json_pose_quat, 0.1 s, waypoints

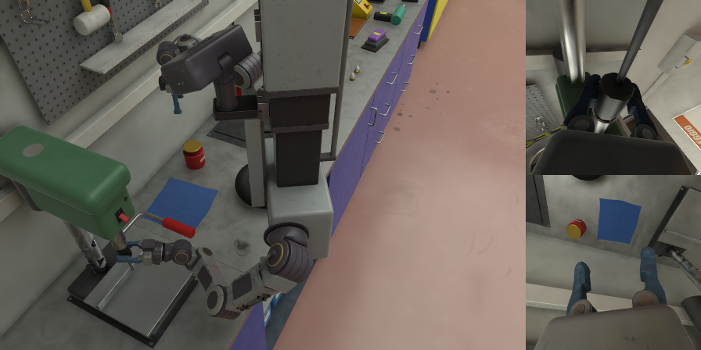R 345 -376 1408, 0 0 -100, 0 100 0, 72. L 529 36 1171, 98 4 20, -4 100 0, 34. Base. Camera 106 796 2245, -2 -70 -72, -100 6 -4
{"right": {"position": [0.345, -0.376, 1.408], "rotation": [0.000, 0.001, 1.000, -0.001], "gripper": 0.072}, "left": {"position": [0.529, 0.036, 1.171], "rotation": [0.774, -0.012, 0.633, 0.017], "gripper": 0.034}, "base": [0.000, 0.000, 0.000]}

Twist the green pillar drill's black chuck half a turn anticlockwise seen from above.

{"right": {"position": [0.344, -0.376, 1.408], "rotation": [0.000, 0.001, 1.000, 0.000]}, "left": {"position": [0.527, 0.035, 1.170], "rotation": [0.773, -0.015, 0.634, 0.017], "gripper": 0.000}}
